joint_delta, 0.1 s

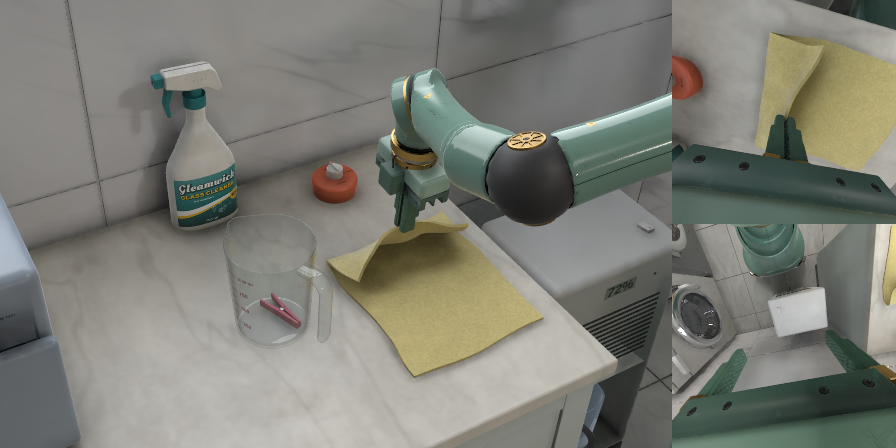R joints 126 12 -98 103 -93 100 -124, 377 6 1135, 0 0 -100, 0 100 0, 110. L joints 34 81 -43 100 101 -84 133, 407 495 882, 9 0 -100, -100 -3 -9, 3. Torso joints 338. Camera -478 1116 1750, 67 -39 -63, -49 -87 1

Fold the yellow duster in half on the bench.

L460551491542483584488501
